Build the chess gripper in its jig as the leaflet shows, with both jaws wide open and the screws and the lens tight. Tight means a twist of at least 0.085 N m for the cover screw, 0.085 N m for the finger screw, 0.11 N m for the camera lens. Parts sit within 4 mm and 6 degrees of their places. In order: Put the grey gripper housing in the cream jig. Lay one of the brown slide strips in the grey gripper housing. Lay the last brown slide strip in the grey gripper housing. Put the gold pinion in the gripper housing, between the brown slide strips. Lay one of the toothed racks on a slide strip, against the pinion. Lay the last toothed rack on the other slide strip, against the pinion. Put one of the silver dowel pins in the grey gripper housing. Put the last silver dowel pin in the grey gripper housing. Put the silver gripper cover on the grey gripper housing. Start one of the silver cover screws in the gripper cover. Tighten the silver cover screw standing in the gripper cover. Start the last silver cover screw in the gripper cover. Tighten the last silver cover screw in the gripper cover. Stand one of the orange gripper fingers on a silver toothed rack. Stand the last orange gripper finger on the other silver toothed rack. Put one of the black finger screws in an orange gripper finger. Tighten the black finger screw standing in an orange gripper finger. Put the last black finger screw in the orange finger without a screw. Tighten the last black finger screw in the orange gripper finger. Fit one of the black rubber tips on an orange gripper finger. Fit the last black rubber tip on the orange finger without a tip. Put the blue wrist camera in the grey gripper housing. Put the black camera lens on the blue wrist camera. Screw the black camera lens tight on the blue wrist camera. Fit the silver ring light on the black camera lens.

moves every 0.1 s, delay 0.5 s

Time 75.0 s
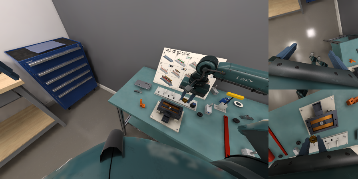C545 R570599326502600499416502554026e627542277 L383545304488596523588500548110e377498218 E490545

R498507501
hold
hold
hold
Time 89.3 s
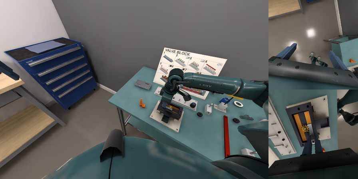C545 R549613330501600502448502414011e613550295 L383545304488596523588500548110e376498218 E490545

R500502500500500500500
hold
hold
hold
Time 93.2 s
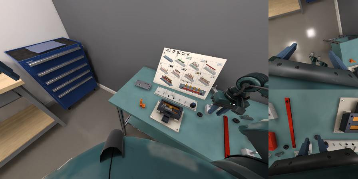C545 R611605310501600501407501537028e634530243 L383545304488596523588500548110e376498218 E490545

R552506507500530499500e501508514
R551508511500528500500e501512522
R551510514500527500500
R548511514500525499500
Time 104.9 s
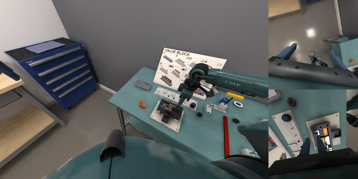C545 R573607332500600502444502417023e625544280 L383545304488596523588500548110e376498218 E490545

R514520519500508499500
R508514512501505499500
R504507506
hold
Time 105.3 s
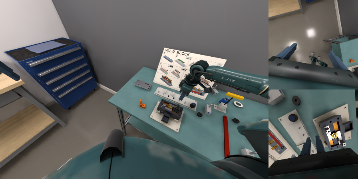C545 R579610342500600502431501428018e623546283 L383545304488596523588500548110e376498218 E490545

R500501500500500500500
hold
R500500500
hold
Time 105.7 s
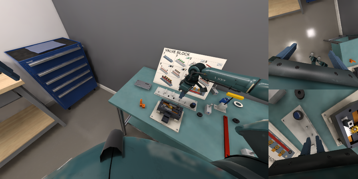C545 R585617350501600501423501437018e620549287 L383545304488596523588500548110e376498218 E490545

hold
R500503500
R500507500
R500513500
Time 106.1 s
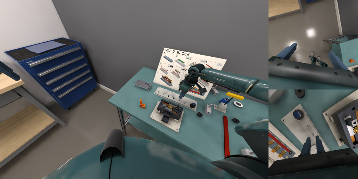C545 R586619351501600502422502437018e620549288 L383545304488596523588500548110e376498218 E490545

R500516500
R500515500
R500512500
R500508501
R500505500
R500502500
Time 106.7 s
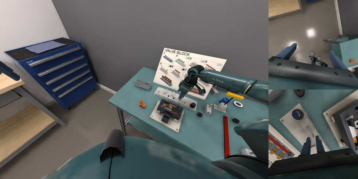C545 R586621351501600502422502437018e619550288 L383545304488596523588500548110e376498218 E490545

hold
R500500500500501500482
hold
hold
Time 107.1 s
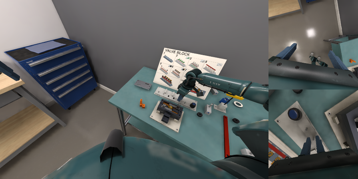C545 R586627351501600501422502437018e618552289 L383545304488596523588500548110e376498218 E490545

hold
hold
hold
hold
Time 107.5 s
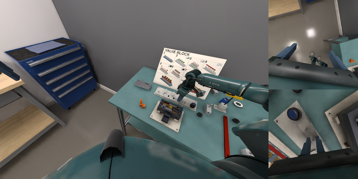C545 R586628351501600501422502438014e618552289 L383545304488596523588500548110e376498218 E490545

hold
R500497500
R500492500
R499485498500499500500
R498477495500498500500
R495465488500495500500
R492457481500493500500
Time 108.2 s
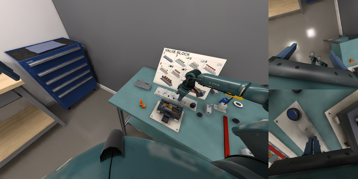C545 R586628351501600501422502438004e618552289 L383545304488596523588500548110e376498218 E490545

R489460475500490500500
R487468471499488501500
R485479468499485501500
R482489465499484500500
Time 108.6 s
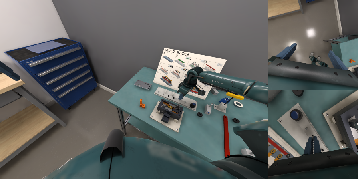C545 R585621350501600502422502437004e620550287 L383545304488596523588500548110e376498218 E490545

R482497463499484500500
R484504464500484500500
R485511467500486500500
R487515471499489500500
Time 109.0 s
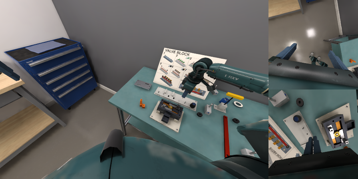C545 R582606342501600503430502428004e625544281 L383545304488596523588500548110e376498218 E490545

R491516479499493500500
R494514486500495501500
R496511494
R499507498
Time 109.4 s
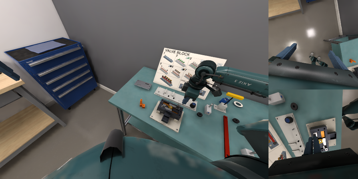C545 R574603326500600502452502413004e628542275 L383545304488596523588500548110e376498218 E490545

R500504500
hold
hold
hold
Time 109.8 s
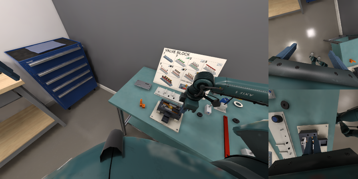C545 R570609316500600502463502407004e628543273 L383545304488596523588500548110e376498218 E490545

hold
hold
hold
hold
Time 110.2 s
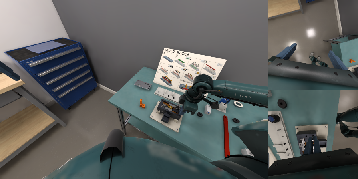C545 R569611316499600502463502407004e628543273 L383545304488596523588500548110e376498218 E490545

R500501500
R500502500
R500503500
R500504500
R500505500500500499500
R501506500
R501506500
R501506500
R500506500
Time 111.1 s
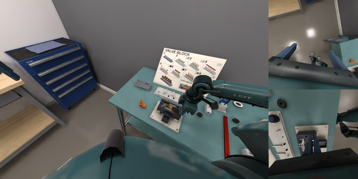C545 R569612316499600502463502407004e628543273 L383545304488596523588500548110e376498218 E490545

R500506501
R500505501
R500504501
hold
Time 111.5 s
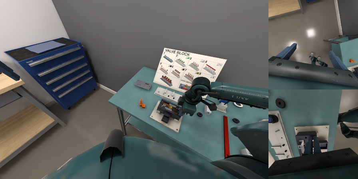C545 R569614316500600502463502407004e628544273 L383545304488596523588500548110e376498218 E490545

R500500500
hold
hold
hold
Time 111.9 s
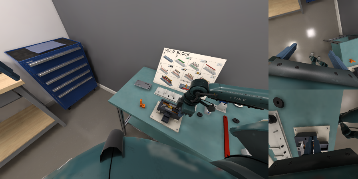C545 R569616316500600502463502407004e628545274 L383545304488596523588500548110e376498218 E490545

hold
hold
R500500500500500500514
R500500500500500500510
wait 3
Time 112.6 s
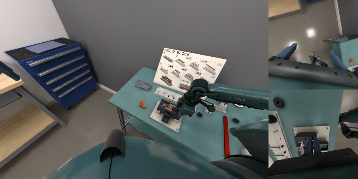C545 R569616316500600502463502407004e628545274 L383545304488596523588500548110e376498218 E490545

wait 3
R500497500
R500493500
R501488501
R502484503500501500504
R505486507500503500500
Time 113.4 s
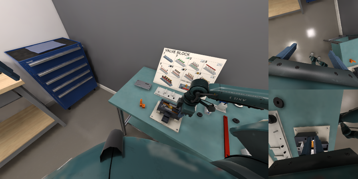C545 R569616316500600502463502407014e628545274 L383545304488596523588500548110e376498218 E490545

R509490511500505500500
R512492514500506500500
R513492516500507500500
R515494519500510500500
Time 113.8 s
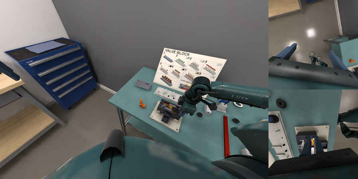C545 R570613316500600502463502407015e628544274 L383545304488596523588500548110e376498218 E490545

R518496523500512500500
R522498527500514500500
R525501531500516500500
R524508531500516500500
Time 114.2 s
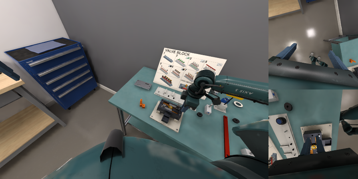C545 R574608321500600502456502410018e628543273 L383545304488596523588500548110e376498218 E490545

R523515529500515500500
R520522524500512499500
R518525520501509499500
R513522514501506500500
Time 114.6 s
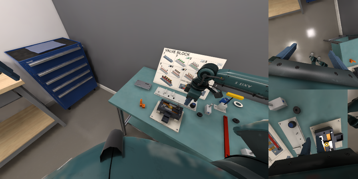C545 R582606331500600502440501420018e628543274 L383545304488596523588500548110e376498218 E490545

R508514509501503500500
R504507504
hold
hold
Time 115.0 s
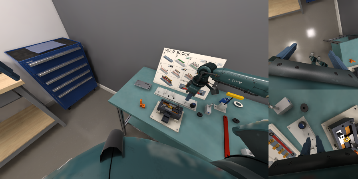C545 R591614343501600501425501434018e626545278 L383545304488596523588500548110e376498218 E490545

hold
hold
hold
hold
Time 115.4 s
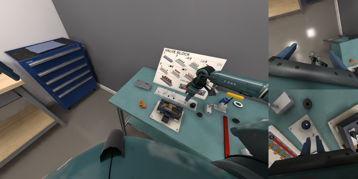C545 R594619346501600502422502437018e624548280 L383545304488596523588500548110e376498218 E490545

R500502501
R500506501
R499513500499501500500
R499516500
R500515500500500500500
R501511500
R500507500
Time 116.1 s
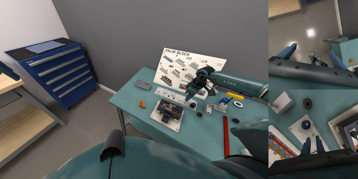C545 R594619346501600502422502437018e624548280 L383545304488596523588500548110e376498218 E490545

R500504501
hold
hold
R500500500500500500482
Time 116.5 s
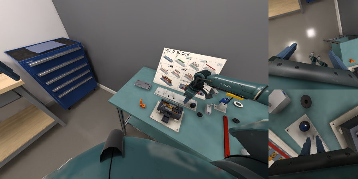C545 R594626346501600501422501438018e623550281 L383545304488596523588500548110e376498218 E490545

hold
hold
hold
R500500500
